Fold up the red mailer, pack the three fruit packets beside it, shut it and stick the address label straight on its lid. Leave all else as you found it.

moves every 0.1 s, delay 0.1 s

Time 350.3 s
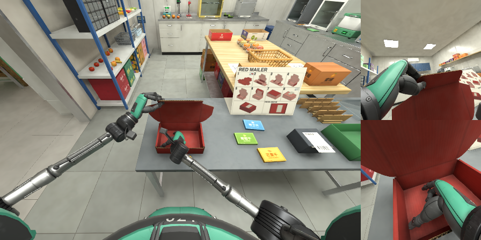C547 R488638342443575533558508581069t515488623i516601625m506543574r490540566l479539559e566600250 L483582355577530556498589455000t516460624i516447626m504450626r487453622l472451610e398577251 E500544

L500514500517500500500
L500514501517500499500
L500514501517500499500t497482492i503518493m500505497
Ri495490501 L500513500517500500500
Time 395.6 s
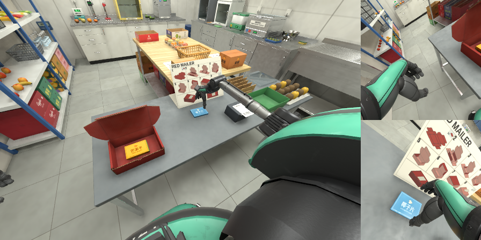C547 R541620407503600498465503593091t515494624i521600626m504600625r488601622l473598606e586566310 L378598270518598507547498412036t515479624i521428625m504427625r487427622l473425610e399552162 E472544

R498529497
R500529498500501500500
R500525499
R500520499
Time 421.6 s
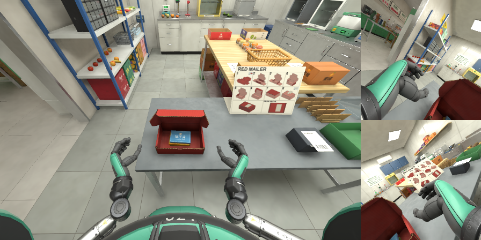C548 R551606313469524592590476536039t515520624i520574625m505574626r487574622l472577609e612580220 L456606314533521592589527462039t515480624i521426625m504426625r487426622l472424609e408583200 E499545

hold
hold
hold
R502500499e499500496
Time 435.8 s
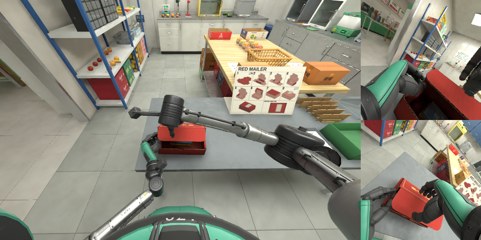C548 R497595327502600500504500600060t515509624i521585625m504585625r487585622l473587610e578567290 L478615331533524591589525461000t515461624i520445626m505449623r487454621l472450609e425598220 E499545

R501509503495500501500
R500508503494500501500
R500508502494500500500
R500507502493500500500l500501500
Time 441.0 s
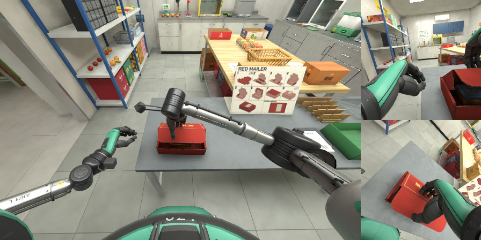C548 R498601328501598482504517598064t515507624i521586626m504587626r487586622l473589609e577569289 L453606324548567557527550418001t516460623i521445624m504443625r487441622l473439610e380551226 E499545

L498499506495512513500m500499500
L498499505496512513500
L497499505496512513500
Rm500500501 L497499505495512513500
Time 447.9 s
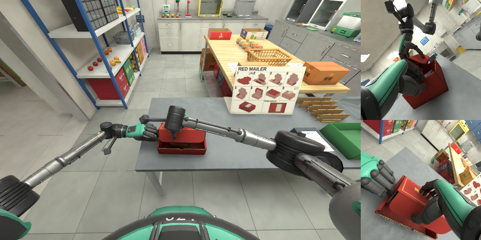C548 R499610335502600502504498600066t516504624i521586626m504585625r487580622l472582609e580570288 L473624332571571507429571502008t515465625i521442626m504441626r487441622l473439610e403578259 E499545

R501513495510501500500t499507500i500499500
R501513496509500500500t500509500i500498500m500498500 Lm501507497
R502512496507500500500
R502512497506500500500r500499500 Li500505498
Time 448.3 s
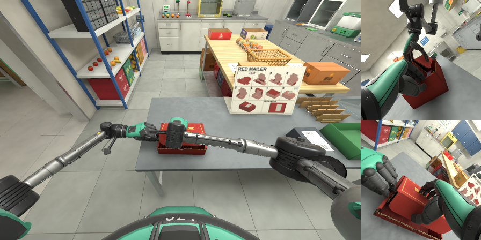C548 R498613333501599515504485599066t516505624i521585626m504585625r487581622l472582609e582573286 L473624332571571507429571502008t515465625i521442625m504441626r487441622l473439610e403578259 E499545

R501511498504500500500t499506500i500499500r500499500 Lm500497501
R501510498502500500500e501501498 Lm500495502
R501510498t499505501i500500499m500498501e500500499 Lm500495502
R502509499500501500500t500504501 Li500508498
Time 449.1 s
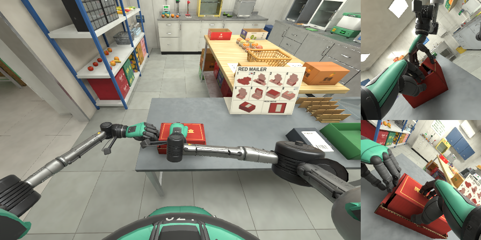C548 R499618331502597524504476597067t515504624i521585625m504587625r487580622l472582609e582575284 L472625332570571506429571502009t515465625i522440626m504442625r487441622l473439610e404578259 E499545

Li499510497
Rt500510500
Li500510497
R502503501t500507500i500498500m500496500
R503503493496500500500t500502500i500499500m500499500
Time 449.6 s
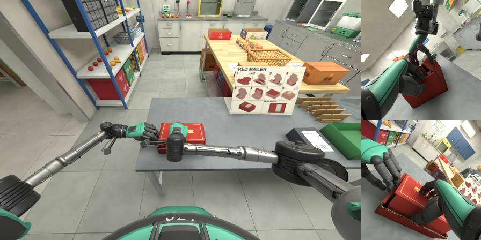C548 R499618331502597524504476597065t515505625i521584626m504587625r487580622l472582609e582575284 L472625332571571506429571502008t515465625i521440626m504442625r487441622l473439610e404578259 E499545

R505503484494500500500t500499500i500501500m500501500r500501500 Li499511497
R506502479493500500500t500496500i500501500m500501500r500502500l500502500
R506502478493501500500t500495500i500502500m500501500r500503500l500503500 Li499511496
R506505482489501500500t500496500i500501500m500501500r500503500l500503500 Li499511496
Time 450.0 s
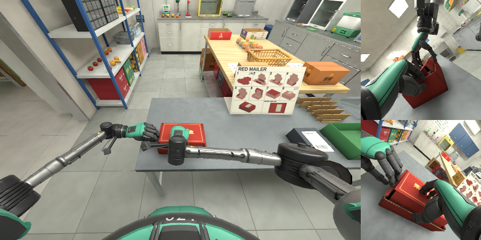C548 R500619325502598519503481598068t515506625i521587625m505590625r487581622l472583609e584576282 L472625332571571506429571502008t515465625i521441626m504442625r487441622l473439610e404578259 E499545

R505508489485500500500t500494500i500506500m500503500r500507500l500506500e504499499 L502509500
R504508493487500500500t500490500i500510500m499510500r500517500l500512497e503498500 Li500511496
R503507495492500500500t500488499i500517498m499514500l500514495 Lm499499500
R502506496495500500500t500492499i500511499m499513500r500512499l500510495
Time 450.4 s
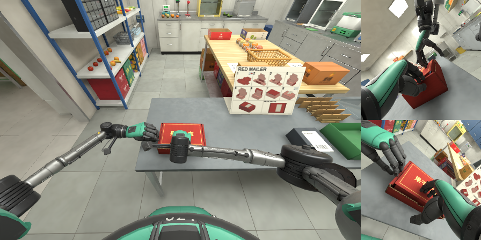C548 R502621318502600503504497600082t515498625i521594626m505596625r487590622l472592608e586576281 L473625332571571506429571502008t515465625i521441626m505442625r487441622l473439610e404578259 E499545

R501506497496500500500i500504499m499510499r500507499l500506497 Li499512496
Ri500499501
R500502500m499503500
Rm499501500
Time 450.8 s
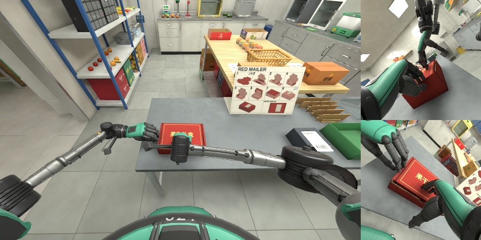C548 R502623316502600498504502600096t515490624i521604625m504608624r487604621l473601604e586577280 L473625332571571506429571502008t515465625i521441626m504442625r487441622l473439610e404578259 E499545

Rm499500501
R501502502m499499501
Rm499498501
Rm500497501 Li500512496
R501500501m500497501 L500506500
R501499501m500496501 L499503500i499513495
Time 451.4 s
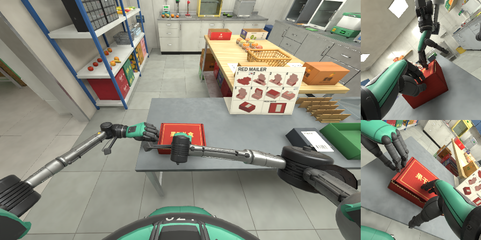C548 R502622316502600498504502600096t515490624i521604625m504608625r487604621l472602603e586577280 L473625332571571506429571502008t515465625i521441626m504442625r487441622l473439610e404578259 E499545

R500497501m499496501 L497500499
R500494501m499496500 L494497499
R499485500m500498500 L488486500i500504498
R501478500m500500499 L482476500500499501500i501492503
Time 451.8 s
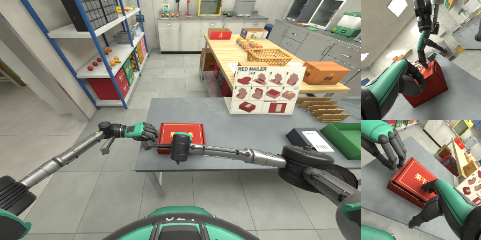C548 R503620316502600497504503600096t515490624i521604625m503603626r487604621l472602603e586576280 L471623331569572506428569501003t515465625i520453621m504442625r487441622l473439610e402577257 E499545

R509481502503500500500 L479479499496494502500i501490504
R519489504506500500500m500501500 L479486497493488504500
R524493505507500500500e525491494 L480489496492485504500i500496501
R524494505507500500500e525490493 L480489496491484504500
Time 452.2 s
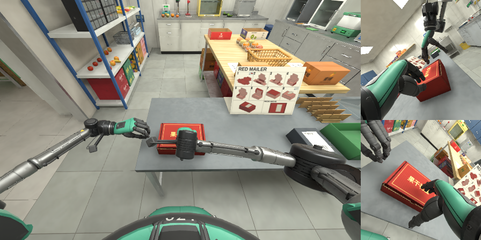C548 R507614317502600501504498600096t515490624i521604625m504604625r487604621l472602603e590574280 L463616331566575508426567491007t515465625i521443625m504442625r487441622l473439610e394571252 E499545

R524494506507500500500e524490491 L479490496491484505500
R524494505506500500500 L479490497491484505500
R524494505506500500500 L479491497491484504500
R524494505507500500500 L479490497492484504500
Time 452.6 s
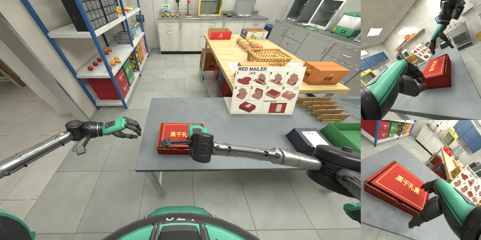C548 R518611320501599513504487599096t515490624i521604625m504604625r487604621l472602603e600570276 L453611329557581513427557462008t515465625i521442625m504442625r487441622l473439610e385560243 E499545

R524494506507500500500 L479490497492484505500
R523494507507500499500 L480490497491484505500
R522494511507500499500 L480490497491484504500
R520495514507500500500 L479490497491484504500
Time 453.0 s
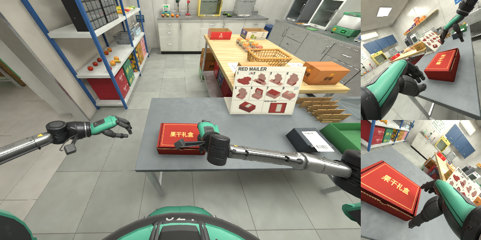C548 R528608324502597523503477597096t515490624i521604625m504604625r487604621l472602603e610566270 L443607328548586515436546439008t515465625i521442625m504442625r487441622l473439610e379546237 E499545

R521495515506501500500 L479489497491485505500
R522494514507500500500e515486489 L479489497491485505500
R523494513507500500500e516484488 L479489497492484505500
R524493511507500500500 L479490496491484505500
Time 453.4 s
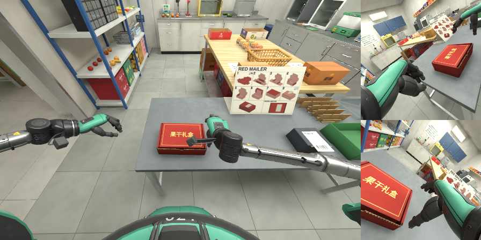C548 R537606330502595533503467594096t515490624i521604625m504604625r487604621l472602603e616560265 L434603327538591514450533420008t515465625i521442625m504442625r487441622l473439610e376531233 E499545

R525494509507500500500 L479490496491484505500
R526495508507500500500 L479490497491485505500
R526495507507500500500 L480489498491485505500
R526495506507500500500 L480489498491484505500
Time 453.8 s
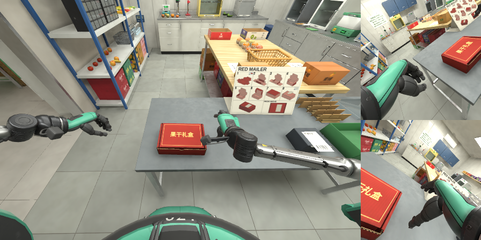C548 R548603335502591542504458591096t515490624i521604625m504604625r487604621l472602603e623554259 L424599326529595509469519407008t515465625i521442625m504442625r487441622l473439610e378514233 E499545

R527494505507500500500 L480490497491484505500
R527494503507500500500 L479490497491484505500
R525494493507500500500 L479490497491484505500
R522495485506500500500 L480491498492486504500
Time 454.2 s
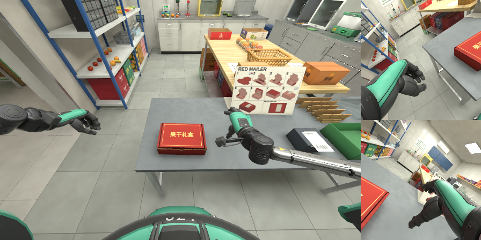C548 R559600337502586551503449586096t515490624i521604625m504604625r487604621l472602603e628548250 L415595324521598502491504400008t515465625i521442625m504442625r487441622l473439610e387493239 E499545

R513497487 L488494499495491503500
R504499495501500500500
L499500500
hold
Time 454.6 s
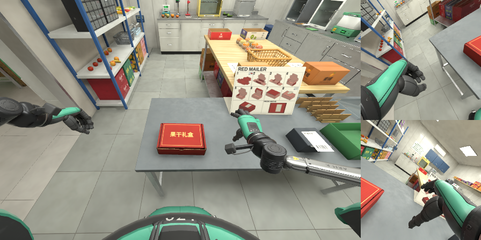C548 R564599333502584555503445583096t515490624i521604625m504604625r487604621l472602603e631542244 L411593323518598498502498400008t515465625i521442625m504442625r487441622l473439610e395483244 E499545

hold
hold
E492498
E470491
E437481
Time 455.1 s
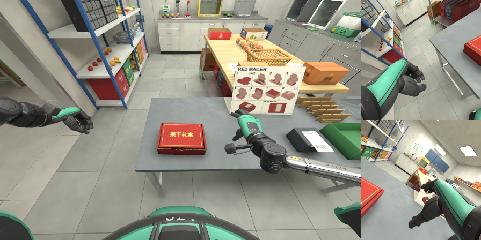C548 R563599333502584555503445584096t515490624i521604625m504604625r487604621l472602603e631542245 L410593323517598498503498400008t515465625i521442625m504442625r487441622l473439610e395483244 E499545

E403471
E379464
E370461
E377463
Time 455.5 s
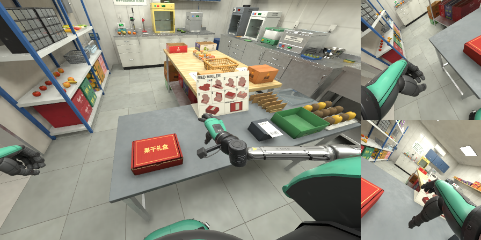C543 R533601344487584553480445581096t515490624i521604625m504604625r487604621l472602603e622544276 L388595293517598503529498404008t515465625i521442625m504442625r487441622l473439610e395484212 E484540

E400470
E435480
hold
hold
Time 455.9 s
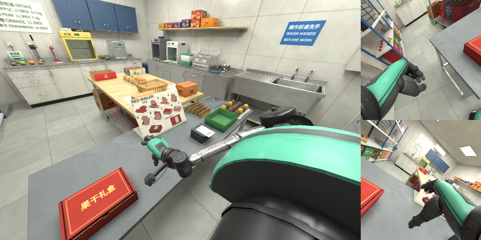C533 R471605340462584539442445560096t515490624i521604625m504604625r487604621l472602603e581548327 L371599223513598511574498432008t515465625i521442625m504442625r487441622l473439610e418488157 E453531

hold
hold
hold
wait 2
B500497500
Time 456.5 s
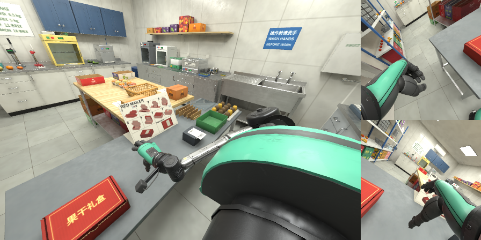C532 R465605338460584538439445558096t515490624i521604625m504604625r487604621l472602603e576548330 L372599216513598512577498436008t515465625i521442625m504442625r487441622l473439610e421489153 E450530

B500491500
B500484500
B499477500
B499470500
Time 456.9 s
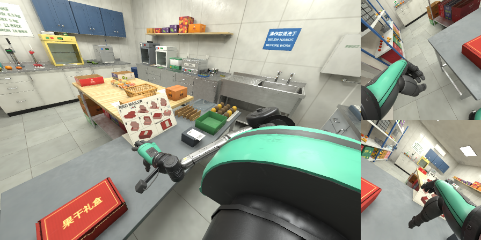C532 R466605338460584538439445557096t515490624i521604625m504604625r487604621l472602603e577549331 L372599217513598512577498436008t515465625i521442625m504442625r487441622l473439610e422489154 E450530

B499463499
B499458499
B499453500
B499448500
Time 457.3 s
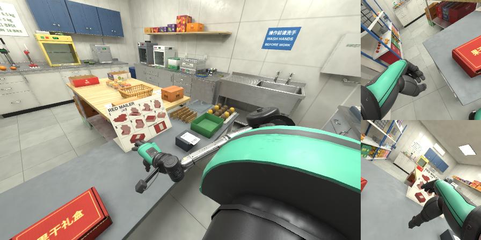C532 R465605338460584538439445557096t515490624i521604625m504604625r487604621l472602603e575548329 L372599217513598512577498436008t515465625i521442625m504442625r487441622l473439610e420489151 E450530

B499445499
B499443499
B499441499
B498441500
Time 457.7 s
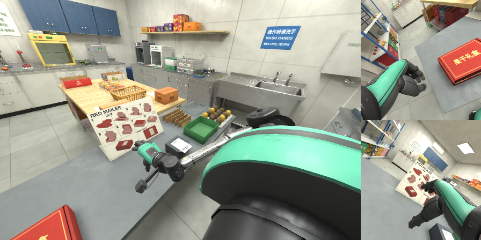C532 R465605338460584538439445558096t515490624i521604625m504604625r487604621l472602603e574548328 L372599216513598512577498436008t515465625i521442625m504442625r487441622l473439610e419489150 E450530

B498442500
B499443499
B499446499
B499449500
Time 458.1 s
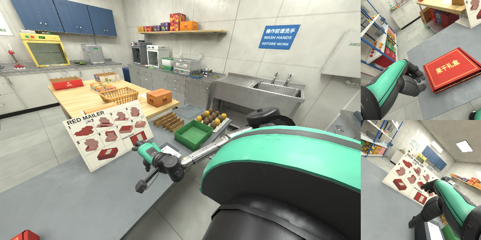C532 R465605338460584538439445558096t515490624i521604625m504604625r487604621l472602603e576548330 L372599216513598512577498436008t515465625i521442625m504442625r487441622l473439610e421489153 E450530

B499453500
B499459499
B499465499
B499471500
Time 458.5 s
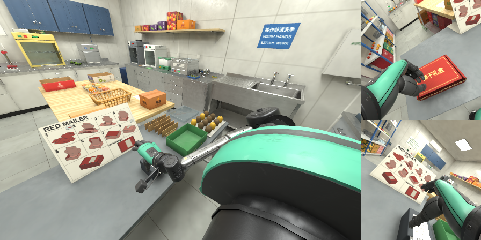C532 R465606338460584537439445558096t515490624i521604625m504604625r487604621l472602603e576548330 L371599216512599512577498436008t515465625i521442625m504442625r487441622l473439610e421489152 E450530

B499478500
B500485500
hold
hold
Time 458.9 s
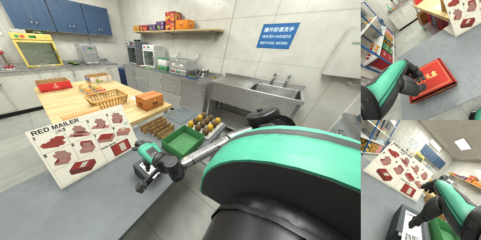C532 R465605338460584537439445558096t515490624i521604625m504604625r487604621l472602603e576548329 L371599216512599512577498436008t515465625i521442625m504442625r487441622l473439610e420489152 E450530

hold
R499499498
hold
hold
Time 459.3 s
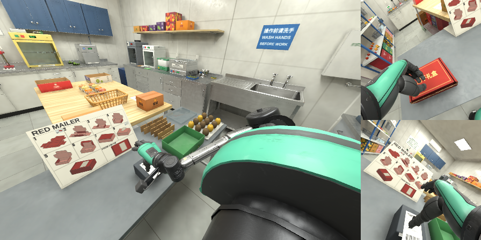C532 R465605338460584538439445557096t515490624i521604625m504604625r487604621l472602603e577548331 L372599217513598512577498436008t515465625i521442625m504442625r487441622l473439610e422489153 E450530

hold
hold
hold
E504504
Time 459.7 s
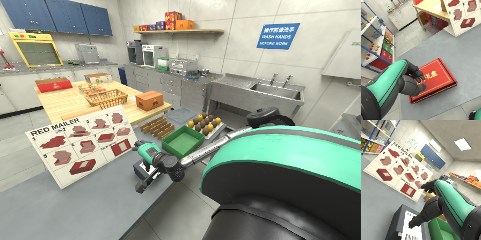C532 R465605338460584538439445558096t515490624i521604625m504604625r487604621l472602603e576548330 L372599216513598512577498436008t515465625i521442625m504442625r487441622l473439610e421489153 E450530

E521519
E543538
E557550
E550543
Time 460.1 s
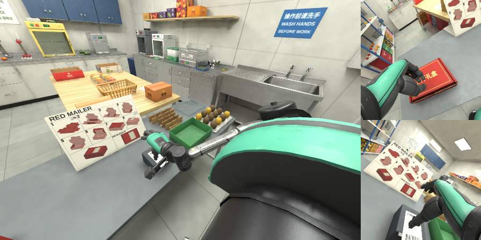C537 R477603342464584541445445563096t515490624i521604625m504604625r487604621l472602603e587546323 L371597231514598511570498428008t515465625i521442625m504442625r487441622l473439610e414487163 E456535

hold
hold
hold
hold
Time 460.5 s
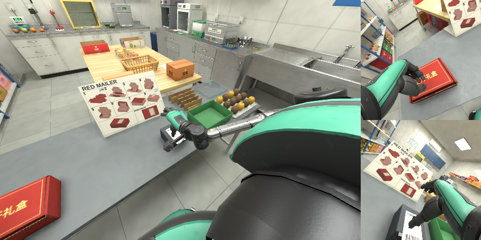C544 R493600347470584546455445570096t515490624i521604625m504604625r487604621l472602603e599543313 L373594251515598509559498419008t515465625i521442625m504442625r487441622l473439610e406484178 E464542

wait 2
R501500501501500501500i500498501r500498500
R506504504506500504500t500505501i500492501m500494500r500493500l500495502
R513509504511499507500t500511501i500487501m500489500r500488500l500491504
R522511495513498509500t500513501i500491500m500489500r500487500
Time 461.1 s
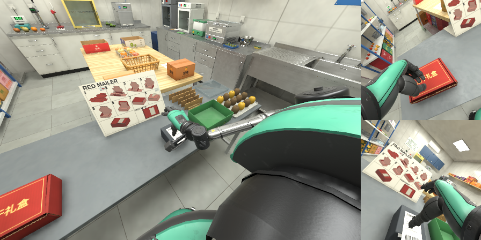C545 R495601348469581549456442569096t515491624i521601626m504603625r487601621l472601604e600543312 L373594252515598509559498419008t515465625i521442625m504442625r487441622l473439610e406484178 E464542

R529511483514498509500t500511500i500496498m500488500r500487500l500495502
R532511470514499509500t500509500i500495499m500488500r500487500l500493502
R532510464514499509500t500509500i500491500m500488500r500487500l500488502
R529511469513498509500t500510500i500489500m500488500r500488500l500484501
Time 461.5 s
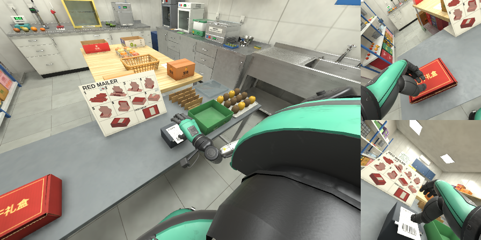C545 R505605342458565563464424554068t515506625i521590626m504587626r487585621l473592608e604543308 L373594252515598509559498419008t515465625i521442625m504442625r487441622l473439610e406484178 E464542

R527511478513498510500t500509500i500490500m500488500r500488500l500487500
R526512482514499510500t500509500i500489500m500488500r500490500l500488500
R524513484513499509500t500509500i500488500m500494500r500495500l500494500
R515519491508499505500t500510500i500494500m500494500r500497500l500495500
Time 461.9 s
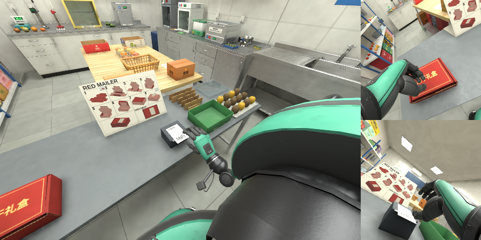C545 R517608332448545573474411537042t515517625i521576626m504572626r487569621l473574609e604548306 L373594252515598509559498419008t515465625i521442625m504442625r487441622l473439610e406484178 E464542

R504525499t500505500i500494500
R498528503i500498500m500499500l500498500
R497527503t500507498i500493499m500497499
R499517502t500503500i500498500m500499500
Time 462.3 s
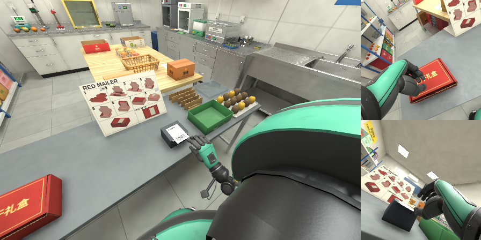C545 R520616330445537575478407530028t515525625i521568626m504566626r487567621l473569609e601557306 L373594252515598509559498419008t515465625i521442625m504442625r487441622l473439610e406484178 E464542

R500506500t500502500
Ri500502500m500501500
hold
hold
